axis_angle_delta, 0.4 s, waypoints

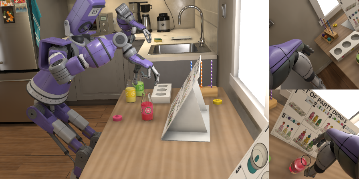R 602 -329 182, 0 0 -100, 100 0 0, 78, tips 15 1 124, 23 93 125, 6 94 125, -10 40 67. L 434 210 296, 0 0 -100, -100 0 0, 96, tips 15 12 123, 21 -106 124, 4 -106 125, -13 -107 122. Base. Camera 953 -1632 548, -29 92 -28, 96 28 -6

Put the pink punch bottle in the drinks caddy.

right position: 0.0 0.0 -1.1; rotation: -0.54 0.62 -0.57 0.1; gripper: 5.4; thumb: 0.0 0.8 0.0; index: 0.0 -0.7 0.0; middle: 0.0 -0.7 0.0; ring: 0.0 0.0 -0.1
left position: 0.0 0.0 0.0
